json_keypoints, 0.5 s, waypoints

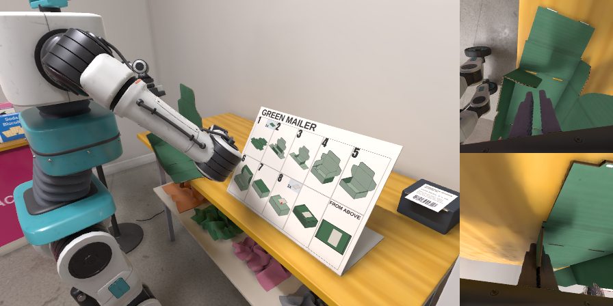R 481 57 801, 23 77 -59, -96 28 0, 3. L 440 298 890, 6 -28 -96, 99 16 2, 13. Base. Camera -77 -778 1264, 60 68 -42, 74 -67 -3
{"right": {"points": [454.1, -35.9, 871.6, 492.2, 53.7, 800.7, 470.6, 60.1, 800.7]}, "left": {"points": [432.8, 331.5, 1005.0, 456.6, 300.3, 890.4, 424.0, 295.0, 889.9]}, "base": [0.0, 0.0, 0.000]}

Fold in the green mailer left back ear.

{"right": {"points": [455.1, -35.5, 872.4, 491.4, 54.1, 800.5, 472.1, 59.6, 800.4]}, "left": {"points": [476.9, 367.3, 998.3, 523.2, 331.5, 893.0, 510.9, 315.7, 894.9]}, "base": [0.0, 0.0, 0.001]}
